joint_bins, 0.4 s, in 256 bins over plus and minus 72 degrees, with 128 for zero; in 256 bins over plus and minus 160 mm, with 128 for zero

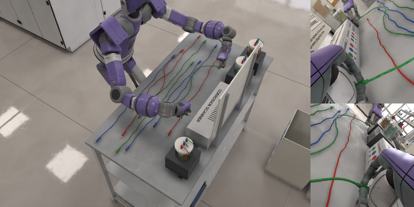R joints 69 36 -21 72 88 -85 -76, 577 -222 65, 19 18 -97, 10 97 20, 0, tips 17 37 105, 19 57 108, 6 45 63, -10 43 56. L joints 67 37 -21 75 87 -82 -72, 574 214 64, 19 -17 -97, -14 97 -20, 0, tips 17 -37 105, 19 -56 108, 6 -45 63, -10 -42 56. Torso joints 432. Base. Camera 1019 -1069 1331, -38 50 -78, 82 57 -3

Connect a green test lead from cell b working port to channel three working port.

133 122 124 114 128 125 113 1 128 128 128 128 128 128 128 128 128 128 128 128 135 122 124 111 129 123 110 0 128 128 128 128 128 128 128 128 128 128 128 128 128 128 128 128
